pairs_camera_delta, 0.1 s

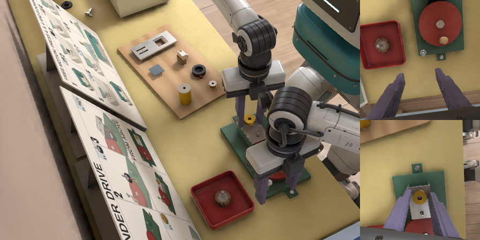R 169 -2 1094, 7 61 79, 98 -17 5, 36. L 197 143 933, 8 61 79, 90 -38 21, 62. Base. Camera 931, -8 -61 -79

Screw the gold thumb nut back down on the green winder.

R: position x=+0 y=+0 z=+0 rotation rx=-2.4 ry=-16.5 rz=-21.9 | L: position x=+0 y=+0 z=+0 | base forward=+0 left=+0 turn_left=+0.0
